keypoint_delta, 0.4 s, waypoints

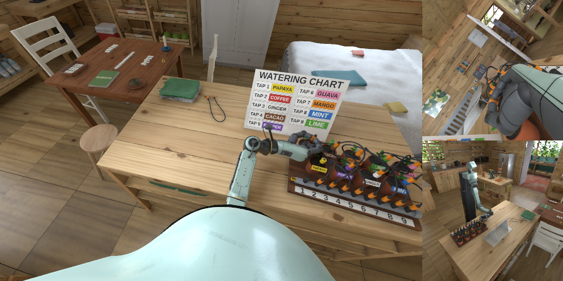R 432 554 441, 84 -6 54, 54 0 -84, 1, tips 22 42 129, 24 69 131, 8 54 76, -14 52 67. Base. Camera 1522, 0 79 61, 100 0 0

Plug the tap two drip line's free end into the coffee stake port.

R499500500503500496498500504t501506497i501495497m500500500r500500500 B500500500
